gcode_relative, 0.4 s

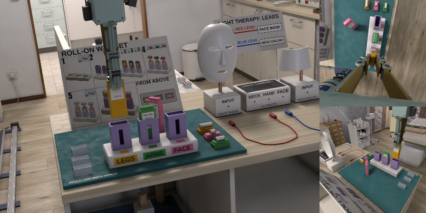R 628 -474 262, 1 1 -100, 0 -100 -1, 21. Camera 445 -1718 609, 22 92 -33, 96 -27 -8

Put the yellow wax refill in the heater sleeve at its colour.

G91 G1 X-1.4 Y-1.7 Z-8.8 A0.0 B0.0 C0.0 S11.0
